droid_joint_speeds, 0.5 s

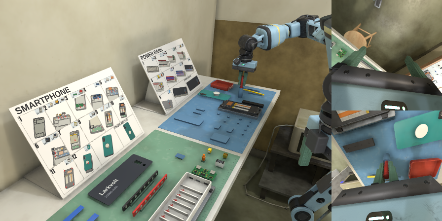R joints 54 89 -47 114 -96 78 -44, 363 -484 904, 0 0 -100, 93 -36 0, 11. L joints 124 93 -90 138 -80 100 -119, 290 389 1041, 0 0 -100, -25 97 0, 110. Torso joints 454. Base. Camera 529 855 1418, 16 -87 -46, -98 -17 0

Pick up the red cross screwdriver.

[0.06, 0.04, 0.07, 0.04, 0.08, 0.11, 0.00, 0.94, 0.00, 0.00, 0.00, 0.00, 0.00, 0.00, 0.00, 0.00, 0.000, 0.000, 0.000, 0.000]
